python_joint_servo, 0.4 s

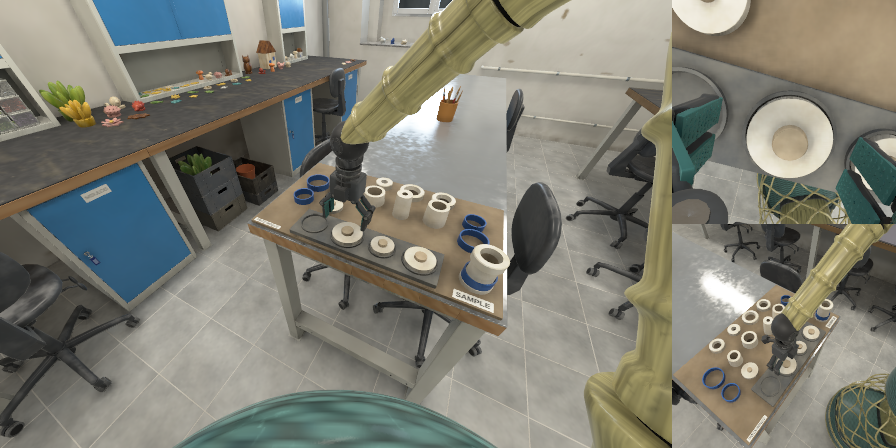R joints 145 5 29 111 -30 -43 72, 664 -20 946, 1 0 -100, -46 -89 -1, 106. Torso joints 546. Base. Camera 133 1 1401, 74 1 -67, 2 -100 0
arm.servo_j([2.535, 0.095, 0.499, 1.930, -0.529, -0.755, 1.249])
arm.gripper.move(0.106)
torso.move(0.546)
base.move(0.000, 0.000, 0.000)

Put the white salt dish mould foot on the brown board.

arm.servo_j([2.542, 0.095, 0.492, 1.962, -0.530, -0.736, 1.255])
